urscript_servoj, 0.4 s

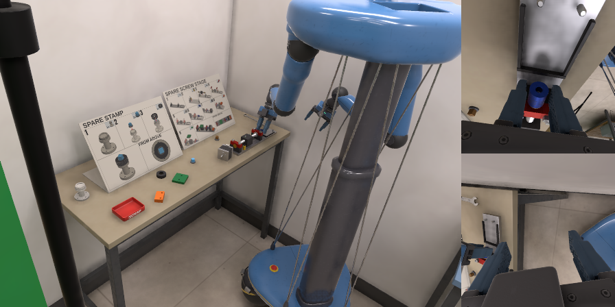R joints -26 -17 127 0 -82 64, 392 -65 992, 43 20 -88, -52 -74 -42, 84. L joints -13 24 62 -16 -107 140, 501 178 898, -28 34 -90, -78 -63 0, 33. Torso joints 806. Base. Camera -1096 749 1782, 82 -21 -53, -20 -98 8
servoj([-0.4523, -0.2948, 2.2233, -0.0047, -1.4365, 1.1210]) # right
rq_move(28) # right
servoj([-0.2315, 0.4204, 1.0904, -0.2855, -1.8716, 2.4425]) # left
rq_move(166) # left
set_torso([0.806])
set_base([0.000, 0.000, 0.0000])

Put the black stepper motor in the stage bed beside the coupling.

servoj([-0.4555, -0.2955, 2.2250, -0.0069, -1.4372, 1.1238]) # right
servoj([-0.2078, 0.3424, 1.3234, -0.2705, -1.9530, 2.4121]) # left
